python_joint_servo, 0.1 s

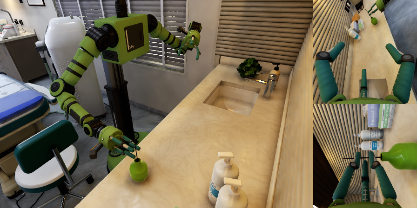R joints -25 48 12 93 -141 -15 71, 502 -502 986, 100 -5 1, -2 -50 -87, 24. L joints 31 42 -17 127 -90 65 -37, 439 55 1167, 28 -89 -36, -94 -18 -28, 102. Torso joints 805. Camera 842 -812 1474, -49 68 -55, 83 56 -5
right.servo_j([-0.432, 0.834, 0.202, 1.616, -2.464, -0.262, 1.240])
right.gripper.move(0.024)
left.servo_j([0.542, 0.731, -0.300, 2.223, -1.570, 1.138, -0.639])
left.gripper.move(0.102)
torso.move(0.805)

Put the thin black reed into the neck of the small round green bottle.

right.servo_j([-0.432, 0.834, 0.204, 1.618, -2.464, -0.263, 1.239])
right.gripper.move(0.032)
left.servo_j([0.542, 0.732, -0.299, 2.224, -1.570, 1.138, -0.639])
